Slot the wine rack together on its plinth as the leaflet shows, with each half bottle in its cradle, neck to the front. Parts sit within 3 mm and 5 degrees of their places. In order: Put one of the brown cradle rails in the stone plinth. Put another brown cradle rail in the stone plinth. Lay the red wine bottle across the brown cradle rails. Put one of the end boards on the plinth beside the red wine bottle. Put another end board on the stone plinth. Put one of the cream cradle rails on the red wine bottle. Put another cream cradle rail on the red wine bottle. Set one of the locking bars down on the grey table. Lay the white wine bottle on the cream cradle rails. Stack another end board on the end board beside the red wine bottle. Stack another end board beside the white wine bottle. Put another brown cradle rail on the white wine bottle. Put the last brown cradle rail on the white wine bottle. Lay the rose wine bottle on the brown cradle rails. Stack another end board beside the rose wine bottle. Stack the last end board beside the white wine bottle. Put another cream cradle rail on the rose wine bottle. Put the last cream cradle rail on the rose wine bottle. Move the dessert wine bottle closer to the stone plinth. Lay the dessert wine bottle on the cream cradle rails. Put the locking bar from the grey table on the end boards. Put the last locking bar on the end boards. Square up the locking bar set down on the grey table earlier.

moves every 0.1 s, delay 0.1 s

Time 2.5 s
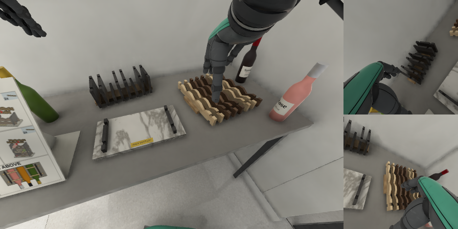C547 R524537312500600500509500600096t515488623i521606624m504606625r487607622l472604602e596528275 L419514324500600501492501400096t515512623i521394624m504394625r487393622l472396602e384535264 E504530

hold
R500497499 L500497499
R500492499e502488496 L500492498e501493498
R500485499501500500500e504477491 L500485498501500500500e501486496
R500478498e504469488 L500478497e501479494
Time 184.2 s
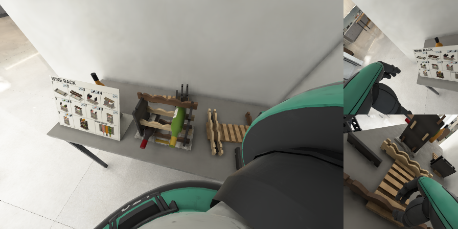C552 R626643339500600500401500512019t515530625i524564625m507564626r490540566l478539560e609566276 L368519297500600501544501410096t515512623i521394624m504394625r487393622l472396602e380539227 E473550

R500515500
R500516500
R500514500
R500510500
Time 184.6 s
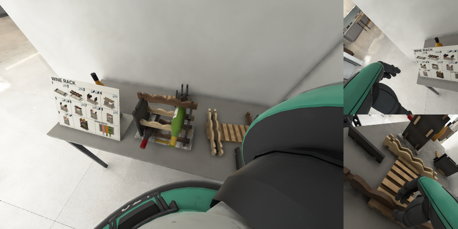C552 R626649340501600500401501511019t515530625i524564625m507564626r490540566l478539560e606568280 L368519297500600501544501410096t515512623i521394624m504394625r487393622l472396602e380539227 E473550

R500506500
hold
R500501500
R500500500
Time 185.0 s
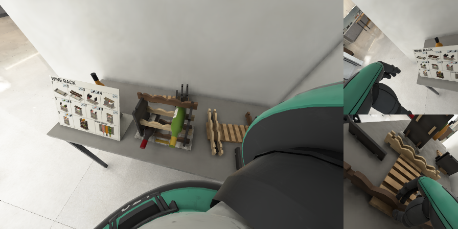C552 R626652340501600500401501511019t515530625i524564625m507564626r490540566l478539560e605569283 L368519297500600501544501410096t515512623i521394624m504394625r487393622l472396602e380539227 E473550

Rt500506500i500495500m500494500
hold
Rt500506500i500495500m500494500
Rt500506500i500494500
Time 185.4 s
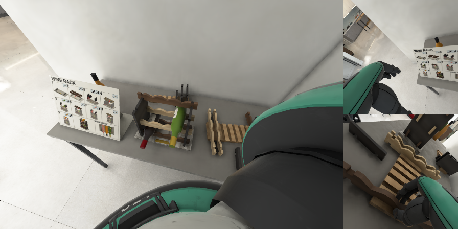C552 R626652340501600500401501511011t515534625i524560626m507560626r490540566l478539560e605569283 L368519297500600501544501410096t515512623i521394624m504394625r487393622l472396602e380539227 E473550

Rt500504499i500498500m500498499
Rt501508497i499497498m499496497r500500499l501500499
Rt501512495i499495497m499494496r500500497l501500497
Rt501512495
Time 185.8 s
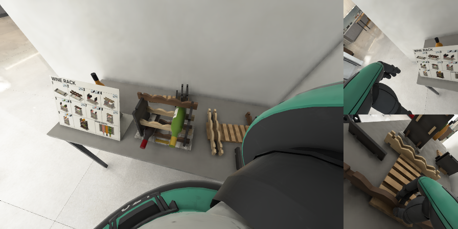C552 R626652340501600500401501511009t515535625i524559626m506559626r490540566l479539559e605569283 L368519297500600501544501410096t515512623i521394624m504394625r487393622l472396602e380539227 E473550

R500497500m500494498r500500497l501500497
R500491500r500500497
R500483500t501511497l501501498
R500476500r500500497l500500498e513489483
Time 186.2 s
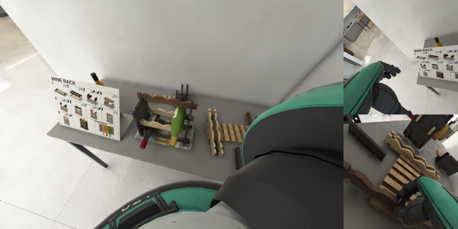C552 R626651340501600500401501511008t515536624i524559625m506559625r490540562l479539556e605568281 L368519297500600501544501410096t515512623i521394624m504394625r487393622l472396602e380539227 E473550

R500472499
R500472499r500501497l500500498
R500479500
R500490500
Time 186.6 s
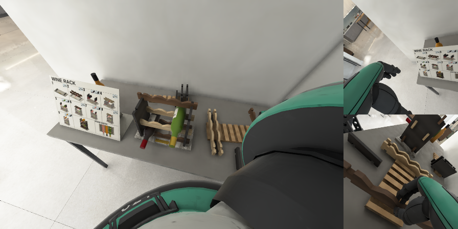C552 R625640340501600500401501511008t515536624i524559625m507559626r490540559l479539553e611564274 L368519297500600501544501410096t515512623i521394624m504394625r487393622l472396602e380539227 E473550

R500497500r500501499l500501499
hold
hold
Ri498494498r500501499l500501499
hold
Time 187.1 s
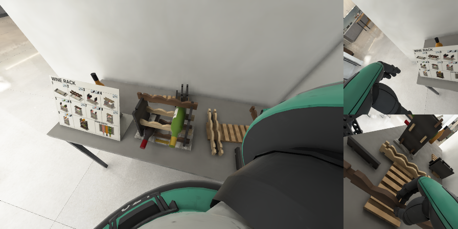C552 R625638340501600500401501511008t515536624i524559625m507559626r490541557l478540552e611563273 L368519297500600501544501410096t515512623i521394624m504394625r487393622l472396602e380539227 E473550

R501500500
hold
hold
hold
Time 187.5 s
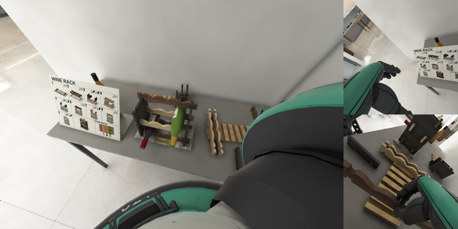C552 R626638340501600500401501511008t515536624i523559625m507558625r490542556l478541551e611563274 L368519297500600501544501410096t515512623i521394624m504394625r487393622l472396602e380539227 E473550

R486491497500503500500
R471481494500505500500
R461473492500507500500
R457469492500508500500
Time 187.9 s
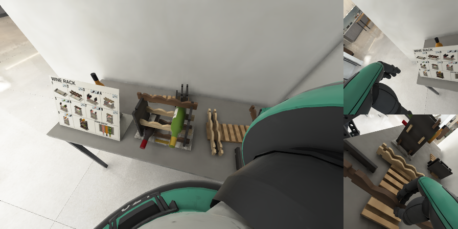C552 R620634339501600500401501515008t515536624i523559625m507558625r490542556l478541551e613564266 L368519297500600501544501410096t515512623i521394624m504394625r487393622l472396602e380539227 E473550

R455468491500509500500
R454469492500509501500e500499469
R454470492500509501500
R454470492500509501500e494507478
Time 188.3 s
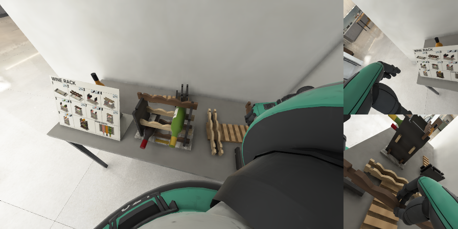C552 R601621336501600500404501527008t515536624i523559625m507558625r490542556l478541551e613564252 L368519297500600501544501410096t515512623i521394624m504394625r487393622l472396602e380539227 E473550

R455469492500509501500e490514483
R457470493500508501500e491511488
R465476494500506501500
R474482496500505500500
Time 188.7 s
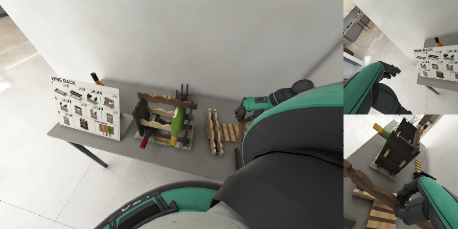C552 R583609332501600500408500539008t515536624i523559625m507558625r490542556l478541551e610567244 L368519297500600501544501410096t515512623i521394624m504394625r487393622l472396602e380539227 E473550

R486491497
R495496499
hold
R501500500500500501500
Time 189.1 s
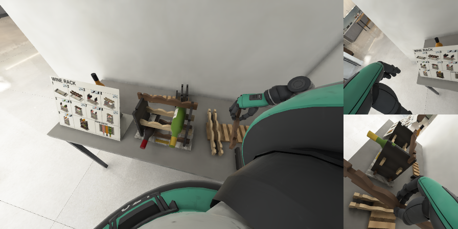C552 R575604331501600501410500543008t515536624i523559625m507558625r490542556l478541551e610568242 L368519297500600501544501410096t515512623i521394624m504394625r487393622l472396602e380540227 E473550

hold
B500500499
B496502491
B490506475
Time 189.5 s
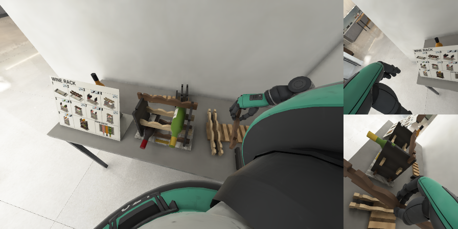C552 R575604331500600501410500543008t515536624i523559625m507558625r490542556l478541551e610568242 L368519297500600501544501410096t515512623i521394624m504394625r487393622l472396602e380540227 E473550

B484511458
B479515445
B475517436
R499498498 B474518431
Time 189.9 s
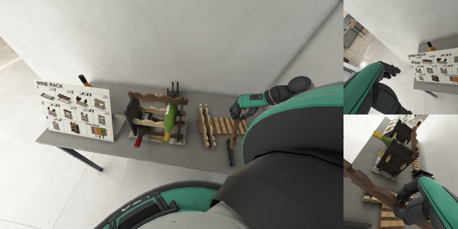C552 R575604331500600500410500543008t515536624i523559625m507558625r490542556l478541551e609568242 L368519297500600501544500410096t515512623i521394624m504394625r487393622l472396602e380540226 E473550

B475518432
B478516439
B482513452
B488509468
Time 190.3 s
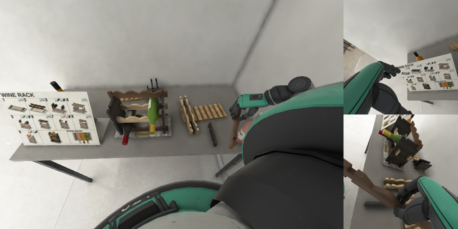C552 R575604331500600501410499543008t515536624i523559625m507558625r490542556l478541551e609568243 L368519297500600501544501410096t515512623i521394624m504394625r487393622l472396602e380540227 E473550

B494504485
hold
hold
hold
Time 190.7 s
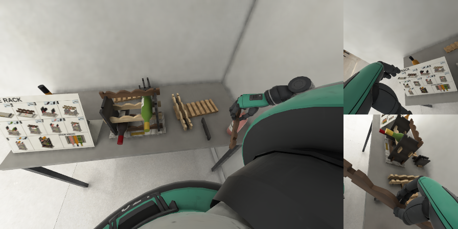C551 R575604331500600501410499543008t515536624i523559625m507558625r490542556l478541551e610568243 L368519297500600501544501410096t515512623i521394624m504394625r487393622l472396602e380540227 E473550

hold
hold
hold
hold
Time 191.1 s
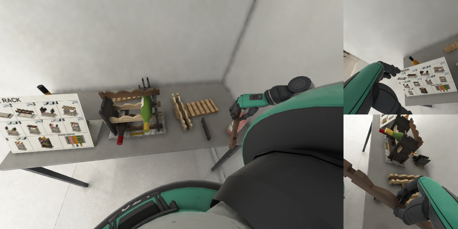C552 R575604331500600501410500543008t515536624i523559625m507558625r490542556l478541551e610568243 L368519297500600501544501410096t515512623i521394624m504394625r487393622l472396602e380540227 E473550

Rt500511496i500495498r499501499l500501500
hold
hold
R484496501500504500500
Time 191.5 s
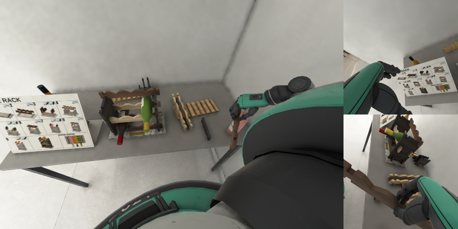C552 R575604331500600501410500543008t515536624i524559625m507558626r490543556l478542551e610568242 L368519297500600501544501410096t515512623i521394624m504394625r487393622l472396602e380540227 E473550

R467494504500508500500
R455492506500510500500
R450491507500511500500
R448491507500512500500
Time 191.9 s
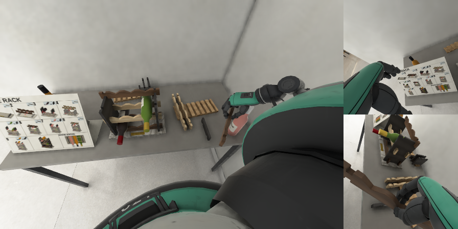C552 R564602333500600500414499551008t515536624i524558625m507558626r490543556l478542551e610568245 L368519297500600501544501410096t515512623i521394624m504394625r487393622l472396602e380540227 E473550

R448491507501513500500
R448490506501513500500
R448490506501512500500
R447490507501512500500
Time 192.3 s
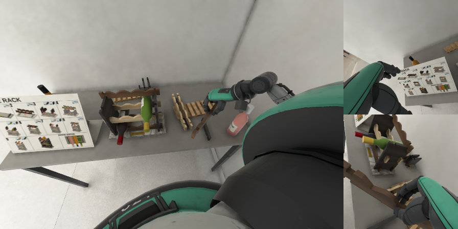C552 R542599336499600500424499565008t515536624i524558625m507558626r490543556l478542551e611568256 L368519297500600501544501410096t515512623i521394624m504394625r487393622l472396602e380540227 E473550

R448491508501512500500
R456491507501511500500e495481555
R464493506501509500500e494477549
R468493505501508501500e489481543
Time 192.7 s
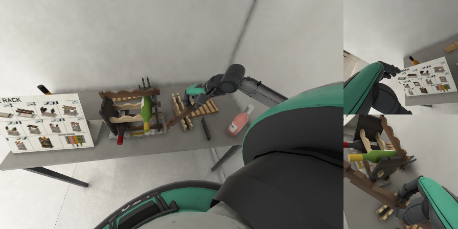C552 R521595338500600501436499576008t515536624i524558625m507558626r490543556l478542551e610563279 L368519297500600501544501410096t515512623i521394624m504394625r487393622l472396602e380540227 E473550

R468494505501509501500e478502537
R465494505500509501500e464526530
R460493505500509500500
R454491505500510500500
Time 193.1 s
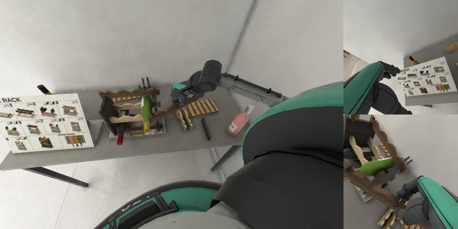C552 R507593340499600501446499584008t515536624i524558625m507558626r490543556l478542551e601563295 L368519297500600501544501410096t515512623i521394624m504394625r487393622l472396602e380540227 E473550

R449491505501511500500
R446491505501511500500
R446492505501512500500
R447496505501512500500
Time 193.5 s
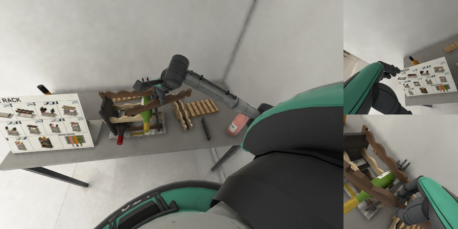C552 R487589343499600501459499591008t515536624i524558625m507558626r490543556l478542551e575576306 L368519297500600501544501410096t515512623i521394624m504394625r487393622l472396602e380540227 E473550

R447501506501512501500t502511497i499495499m499493497
R449507506501512501500
R452510505501512501500
R460512504501510500500
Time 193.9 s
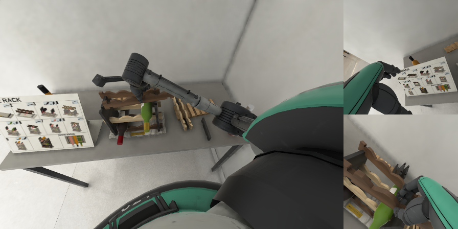C552 R465590346499600501476498597008t515536624i524559625m506558625r490543556l478542551e548578311 L368519297500600501544501410096t515512623i521394624m504394625r487393622l472396602e380540227 E473550

R471510503501507500500
R485506502
R496503501500501501500
hold
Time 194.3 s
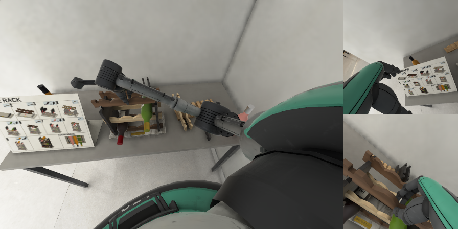C552 R452594347500600502486498599008t515536624i524559625m506558625r490543556l478542551e535577310 L368519297500600501544501410096t515512623i521394624m504394625r487393622l472396602e380540227 E473550

hold
hold
hold
R498503501500499502500
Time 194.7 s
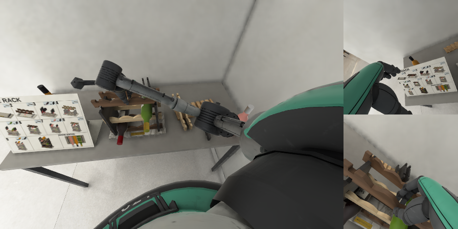C552 R452594347499600502487498599008t515536624i524559625m506558625r490543556l478542551e535577309 L368519297500600501544501410096t515512623i521394624m504394625r487393622l472396602e380540227 E473550

R497507502499498503500
R498509501499498503500t500511496m500494497
R500510500
R501510500
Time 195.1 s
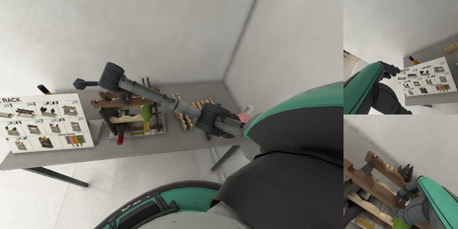C552 R451596348496600501485499599008t515536624i524559625m506558625r490543556l478542551e536578309 L368519297500600501544501410096t515512623i521394624m504394625r487393622l472396602e380540227 E473550

R501510500e504501500
R500509500
R500508500
R500506499
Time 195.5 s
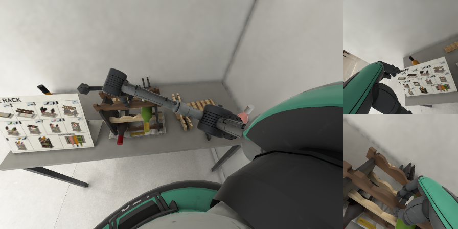C552 R451601348495600501485498599008t515536624i524559625m506558625r490543556l478542551e538579308 L368519297500600501544501410096t515512623i521394624m504394625r487393622l472396602e380540227 E473550

R501505499
hold
hold
hold
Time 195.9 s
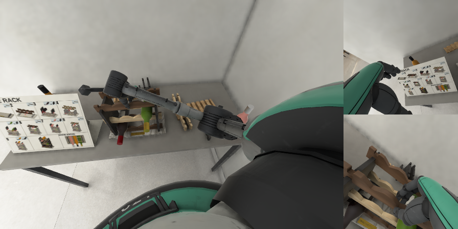C552 R451601348495600501485498599007t515536624i524558625m506558625r490543556l478542551e538580308 L368519297500600501544501410096t515512623i521394624m504394625r487393622l472396602e380540227 E473550

R500500499
R500497499
R501494499499500503500
R501493500498500505500
R502498500498500504500
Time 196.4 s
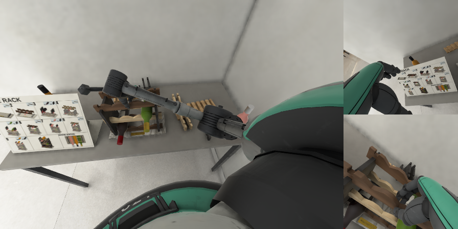C552 R451600348494600501485499599008t515536624i524558625m506558625r490543556l478542551e538580308 L368519297500600501544501410096t515512623i521394624m504394625r487393622l472396602e380540227 E473550

R501504500
R501509499
R500511499
R500509500t500511497i498494498m500495498
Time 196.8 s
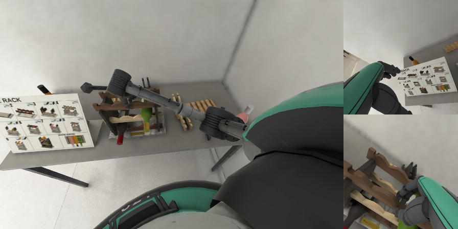C552 R451601348490600499485500599008t515536624i524559625m506558625r490543556l478542551e540581307 L368519297500600501544501410096t515512623i521394624m504394625r487393622l472396602e380540227 E473550

R500505500
hold
hold
hold
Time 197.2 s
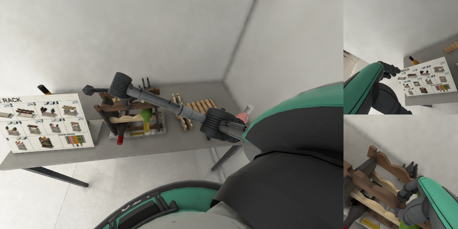C552 R451603348490599499485499599008t515535624i523558625m507558625r490543556l478542551e540581307 L368519297500600501544501410096t515512623i521394624m504394625r487393622l472396602e380540227 E473550

Rt500506498i500497499m500498499
R501503499t500501500i500501500m500500501
Rt500499500m500501500
R500502500t500498500i500501500m500501500
Rt500498500i500502500m500502499
